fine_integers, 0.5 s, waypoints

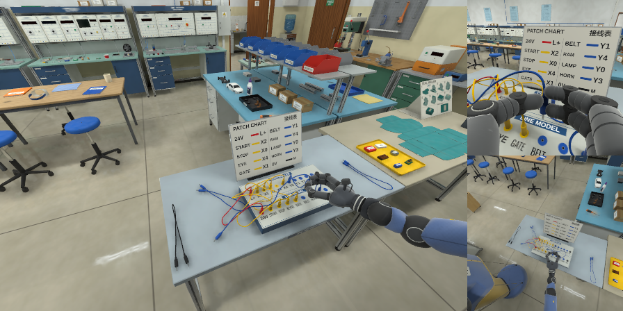R 704 -354 157, 78 60 -19, 61 -79 -1, 2, tips 0 -14 160, 15 8 161, -15 12 161. Base. Head -2 38. Camera 139 -12 753, 79 -2 -62, -3 -100 -1
70411,-35436,15679,-20363,-6747,-16721,153,0,-1427,15975,1517,780,16123,-1517,1172,16112,0,0,0,-338,6647

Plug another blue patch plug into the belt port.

70555,-35508,10445,-20469,-6313,-17151,0,0,-231,15181,1517,-219,15527,-1517,76,15520,-6,-3,0,-341,6647
